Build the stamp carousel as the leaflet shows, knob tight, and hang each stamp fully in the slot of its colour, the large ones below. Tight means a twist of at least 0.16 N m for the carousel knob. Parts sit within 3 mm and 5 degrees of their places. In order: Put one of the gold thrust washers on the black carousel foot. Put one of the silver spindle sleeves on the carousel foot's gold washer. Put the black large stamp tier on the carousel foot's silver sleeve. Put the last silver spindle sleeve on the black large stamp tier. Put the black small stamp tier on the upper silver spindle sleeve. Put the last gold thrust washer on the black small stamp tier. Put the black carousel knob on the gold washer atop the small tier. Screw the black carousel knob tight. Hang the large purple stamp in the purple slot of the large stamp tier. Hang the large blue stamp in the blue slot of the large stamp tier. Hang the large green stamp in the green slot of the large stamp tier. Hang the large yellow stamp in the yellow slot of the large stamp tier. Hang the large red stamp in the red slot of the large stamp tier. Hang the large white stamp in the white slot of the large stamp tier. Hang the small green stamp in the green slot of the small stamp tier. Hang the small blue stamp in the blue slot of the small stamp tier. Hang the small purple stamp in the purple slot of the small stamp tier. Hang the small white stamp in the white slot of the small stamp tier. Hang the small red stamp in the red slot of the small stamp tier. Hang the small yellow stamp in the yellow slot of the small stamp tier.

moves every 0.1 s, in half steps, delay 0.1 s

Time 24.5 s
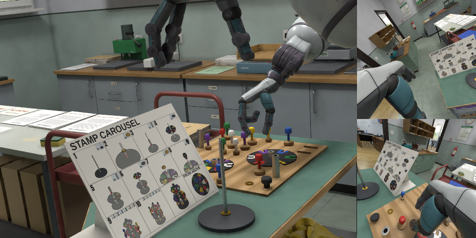C515 R552613629496594466401500512018t522531653i523585654m508554592e660521717 L507527454500600500593500462119t521514652i530370654m506370654e595553399

R499402492498488500500e512430495
R499386486498482498500
R497402484496470498500
R497440484494460496500
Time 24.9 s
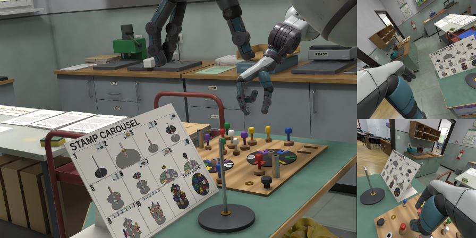C515 R552593627499594465400500502019t522531653i523586654m508554593e662509716 L507527454500600500593500462119t521514652i530370654m506370654e595553399

R493466485494456496500e488490497
R493476485494454496500e480530501
R495488484492454495500e474550502
R495492482492452497500e464548497
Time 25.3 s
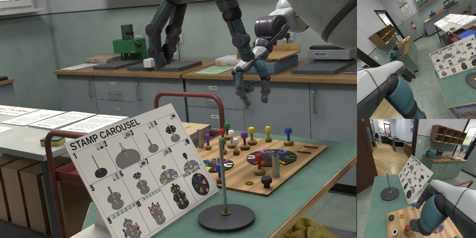C515 R551587624513592464404502471019t522531653i523586654m508554593e660505715 L507527454500600500593499462119t521514652i530370654m506370654e595553399

R495504480490450497500e458546495
R496516478490450497500
R493530479492452497500
R495550482492452495500
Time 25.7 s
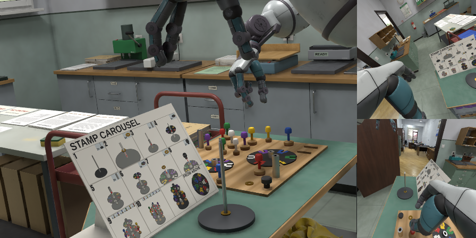C515 R551587620526590466420501441019t522531653i523586654m508554593e652515714 L507527454500600500593500462119t521514652i530370654m506370654e595553399

R497578484494460496500e439562480
R497608486496472498500e449564480
R499614488498484498500e459560481
R499596492498490500500e473552486
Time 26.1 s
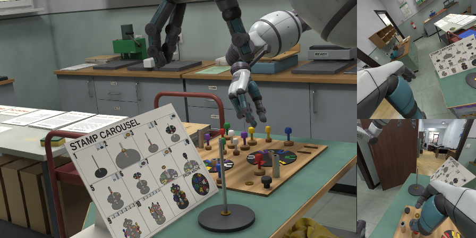C515 R551605617536589471437500422019t522531653i523586654m508554593e640527710 L507527454500600500593500462119t521514652i530370654m506370654e595553399

R500560496500494500500e485532491
R502530498e492514495
hold
hold
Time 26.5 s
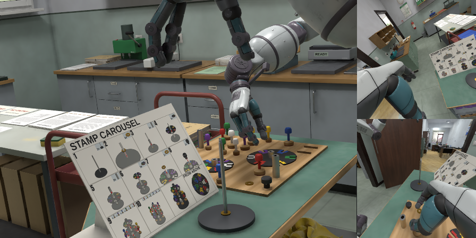C515 R551616616538588472440500420019t522531653i523586654m508554593e636535708 L507527454500600500593500462119t521514652i530370654m506370654e595553399

R502504498
R513520489
R527542480
R540558473
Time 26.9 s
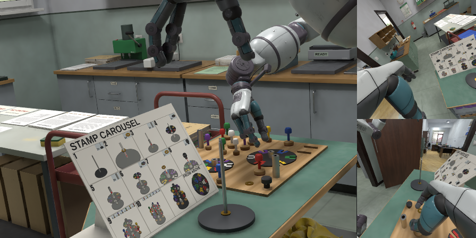C515 R552618614538588472440500420019t522531653i523586654m508554593e636535708 L507527454500600500593500462119t521514652i530370654m506370654e595553399

R542562471e508524503
R534552476e504518500
R523540482e500514498
R511522491
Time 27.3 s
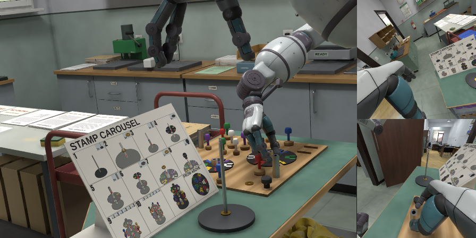C515 R560630609538588472440501420019t522531653i523586654m508554593e637540708 L507527454500600500593500462119t521514652i530370654m506370654e595553399

hold
hold
hold
R498502500t500503500i500498500
R498504500t500506500i501495500
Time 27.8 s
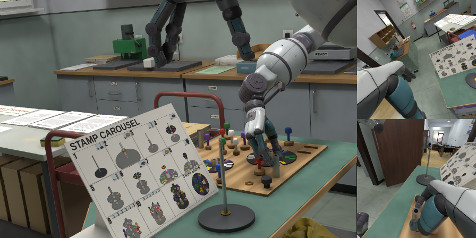C515 R561632609538588472440500420019t522531653i523586654m508554593e637541708 L507527454500600500593500462119t521514652i530370654m506370654e595553399

Rt500509500i501491500
Rt500510500i501489500
Rt500501500i500499500
Rt500505498i500496498m500500497
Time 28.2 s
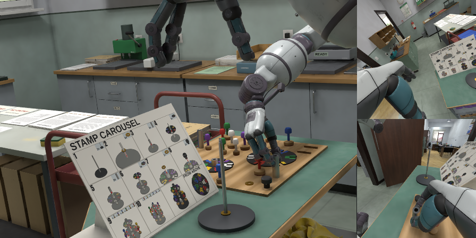C515 R561632609538588472440500420007t522539653i524578655m508554593e637542707 L507527454500600500593500462119t521514652i530370654m506370654e595553399

Rt501510497i501492497m500499496
R500496500i501491497
R500470500m500500496
R498436500i501491498m500500496e509466509
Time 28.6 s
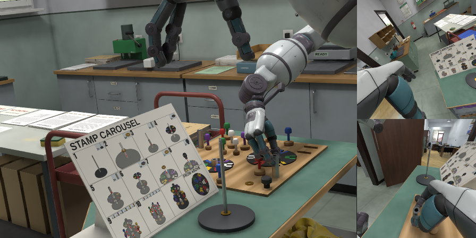C515 R561632609538588472440501420004t521540652i524577654m508553589e637542707 L507527454500600500593500462119t521514652i530370654m506370654e595553399

R494406496t502509498m500500496e507450509
R489392485500500500500m500500496e498444504
R468390464500504500500t502510498i501491498m500500496e478444492
R446398444500508500500e452446477
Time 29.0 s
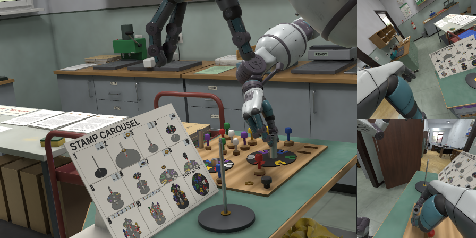C515 R559613607537589472439500421004t521540653i524577654m509554584e638533709 L507527454500600500593500462119t521514652i530370654m506370654e595553399

R427416423500512500500t502511497i501490497m500500496e429452461
R416434410498514498500e415458450
R410442405498514500500e410460440
R410442405500514500500i502489497m500502499e410460434
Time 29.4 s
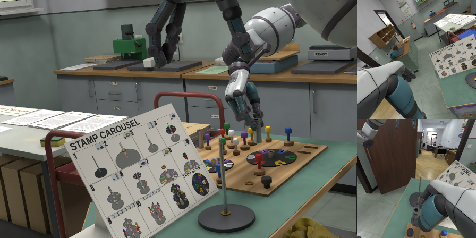C515 R544596591535588469433500426004t521541653i524577654m509554580e625523702 L507527454500600499593499462119t521514652i530370654m506370654e595553399

R412440406500514502500e417456430
R413442404500514502500e419456424
R410440405500514502500e425450421
R412444408500514502500e428458417
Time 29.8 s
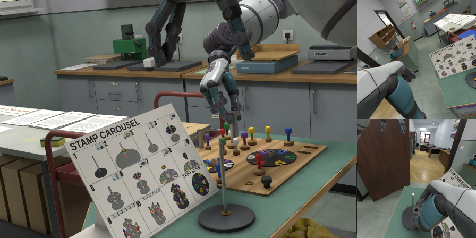C515 R525584571533588466427501432005t521541653i524577655m509556579e608514687 L507527454500600499593500462119t521514652i530370654m506370654e595553399

R424452418500514502500e441464426
R440462436500510502500e456470439
R466478466500506502500
R487490489
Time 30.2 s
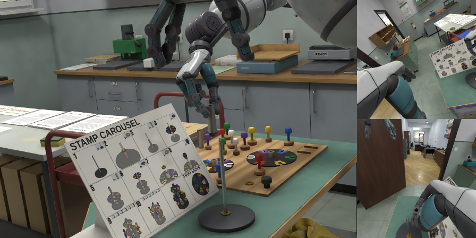C515 R511575556530588464422501437005t521541653i524577655m509556579e595507672 L507527454500600500593499462119t521514652i530370654m506370654e595553399

hold
hold
Rt503510497m500500499
hold
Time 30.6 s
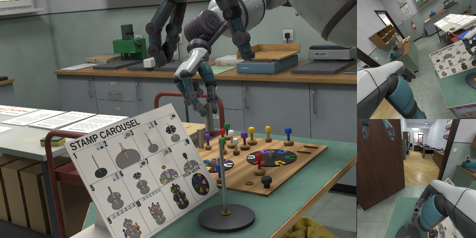C515 R510575556529588463421500438005t521541653i524577655m509556579e594506670 L507527454500600500593500462119t521514652i530370654m506370654e595553399

R500502498
hold
R500500500
hold
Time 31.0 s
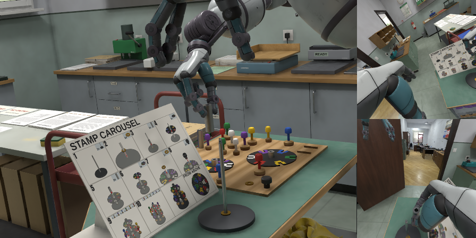C515 R510575555529588463421500438005t521541653i524577655m509556578e594506670 L507527454500600500593500462119t521514652i530370654m506370654e595553399

hold
hold
R513500485498500502500
R524500472
R530504468496500502500t504511497i501489497
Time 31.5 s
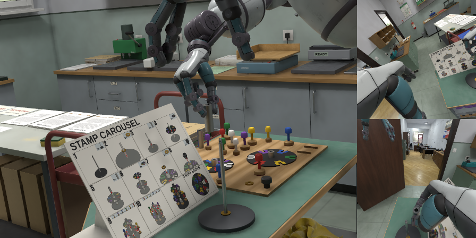C515 R511575554529588463421500438005t521541653i524577655m509556578e594506670 L507527454500600500593500462119t521514652i530370654m506370654e595553399

R526508472
R517516483498500502500
R507518492e498502498
R500522500e498504498
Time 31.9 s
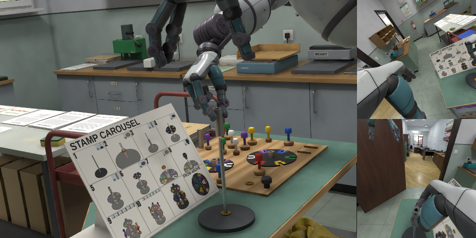C515 R516577549528588461421498438005t522541653i524577655m509556578e594505670 L507527454500600500593500462119t521514652i530370654m506370654e595553399

R498524500
R500530500
R500538500
R500554500
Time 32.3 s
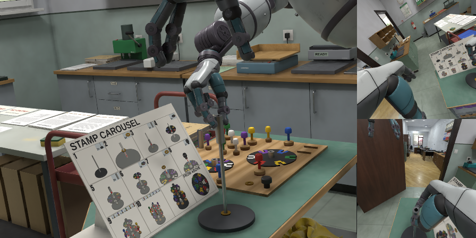C515 R516582549528588461421497438005t522541653i524577655m509556578e593507670 L507527454500600500593500462119t521514652i530370654m506370654e595553399

R500572500e490536495
R500582500e488542493
R500580500e490544493
R500582500e490548493
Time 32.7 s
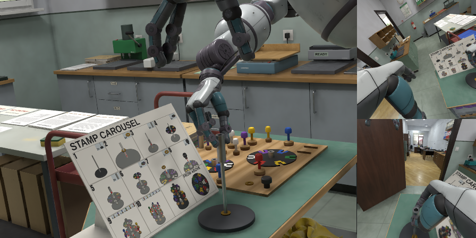C515 R516595548528588461422497438005t522541653i524577655m509556578e591515669 L507527454500600500593500462119t521514652i530370654m506370654e595553399

R500580500e492548493
R500584500t501511497e493552491
R500580500e495552492
R500578500e495552492
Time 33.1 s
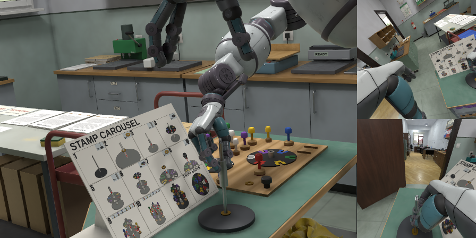C515 R516612549528588461421497438005t523541653i524577655m509556578e590525667 L507527454500600500593500462119t521514652i530370654m506370654e595553399

R500570500e497548492
R500550500e498534494
R498532500e500520496
R500516500
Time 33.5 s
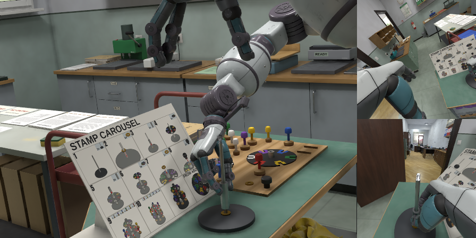C515 R516626548528588461422497438005t522541653i524576655m509556578e589535666 L507527454500600500593500462119t521514652i530370654m506370654e595553399

hold
hold
hold
R500500500
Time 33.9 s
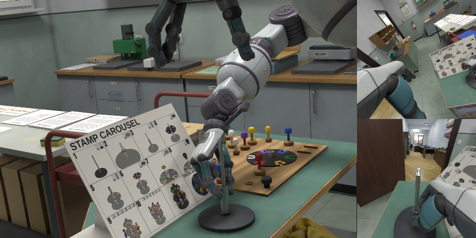C515 R516628549528588461421497438005t522541653i524576655m509556578e589537665 L507527454500600500593500462119t521514652i530370654m506370654e595553399

hold
R500502500t501505499i501495499
R500504500t500499500i500499500
R500504500i500501500
R500502500
Rt500499500i500501500
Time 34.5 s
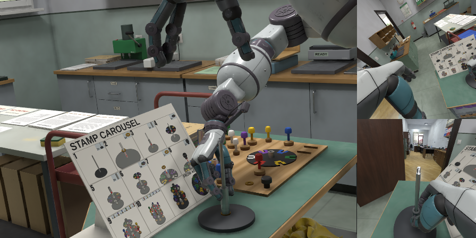C515 R516629548527588461421497438007t521539653i524578655m509556578e589537665 L507527454500600500593500462119t521514652i530370654m506370654e595553399

Ri500501500
Rt500495500i499505500m500500501
Rt500492500i499508500m500500502
R491494509i499506500m500499508
R480482525m500500507
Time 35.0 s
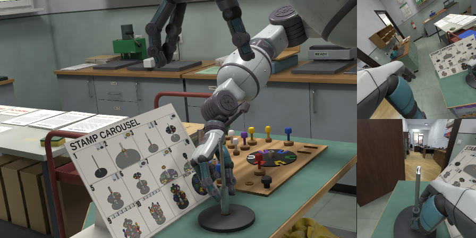C515 R516629549528588461421497438016t521533653i523584655m509556580e589537665 L507527454500600500593500462119t521514652i530370654m506370654e595553399

R469472540i500501500m500500507
R465468544m500501505
R474476534m500500503e507500511
R487488517m500500503
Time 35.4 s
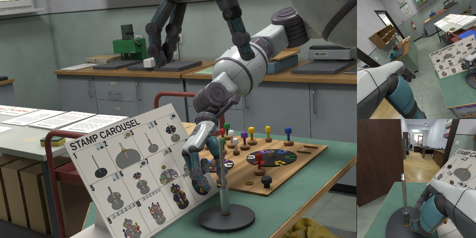C515 R510624556527588461421497438020t521530653i523586655m509555588e591539668 L507527454500600500593500462119t521514652i530370654m506370654e595553399

Rm500500503
hold
Rm500500502
Rm500499502
R500500502
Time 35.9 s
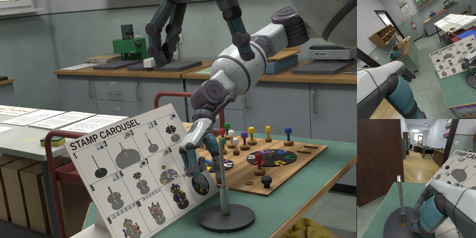C515 R509623557527588461421497438020t521530653i523586655m509555592e591538669 L507527454500600500593500462119t521514652i530370654m506370654e595553399

hold
R500500502
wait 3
Re504510502
Re510530507
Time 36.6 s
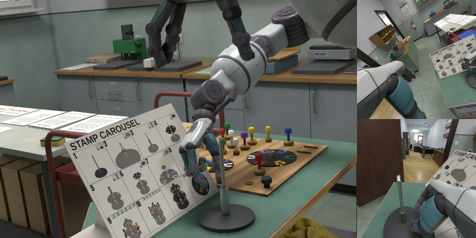C515 R509623558527588461421497438019t521530653i523586655m509554593e591538669 L507527454500600500593500462119t521514652i530370654m506370654e595553399

R500500500e513548509
Re515558509
Re518560507
Re518562503
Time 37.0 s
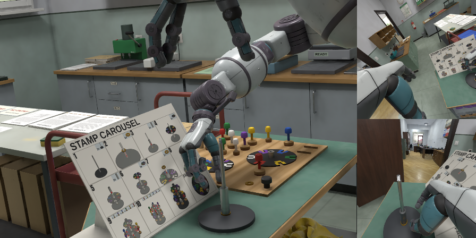C515 R509623558528588461421497438019t521530653i523586655m509554593e593546670 L507527454500600500593500462119t521514652i530370654m506370654e595553399

Re518560501
hold
hold
hold
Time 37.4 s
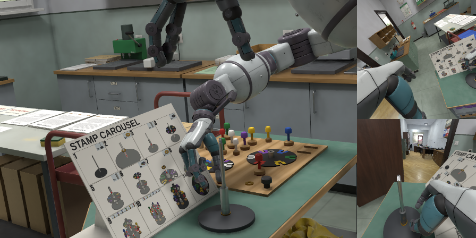C515 R509623558528588461421498438019t521530653i523586655m509554593e597557671 L507527454500600500593500462119t521514652i530370654m506370654e595553399

hold
R516496529500502500500
R532492564500506500500
R547488602500508500500
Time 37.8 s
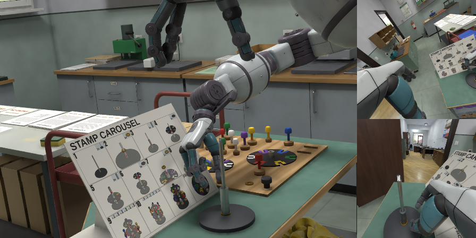C515 R510623559527588461421498438019t521530653i523586655m509554593e598557672 L507527454500600500593500462119t521514652i530370654m506370654e595553399

R556486618500508498500e584488590
R561486629500508498500e594482591
R561486629500508498500e600482587
R561488629500508498500e605486580
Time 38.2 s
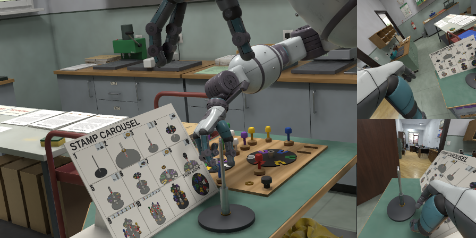C515 R521620582525588460418498444019t521530653i523586655m509554593e614554690 L507527454500600500593500462119t521514652i530370654m506370654e595554399

R561494629500508498500e605488572
R563498629500508498500e608488564
R563504629500508496500e608492556
R563506629500508496500e607494548
